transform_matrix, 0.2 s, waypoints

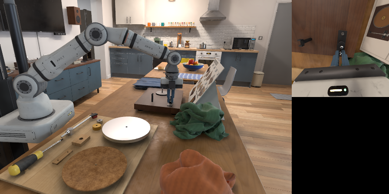R 741 99 77, 0 0 -100, 100 0 0, 8. Base. Camera 649 -790 401, -4 94 -33, 100 5 2
matrix: 0.005 1.000 -0.001 0.741 1.000 -0.005 0.000 0.099 0.000 -0.001 -1.000 0.077; gripper: 0.008
base: 0.000 0.000 0.000

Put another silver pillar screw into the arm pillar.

matrix: 0.005 1.000 -0.001 0.741 1.000 -0.005 0.000 0.099 0.000 -0.001 -1.000 0.075; gripper: 0.000
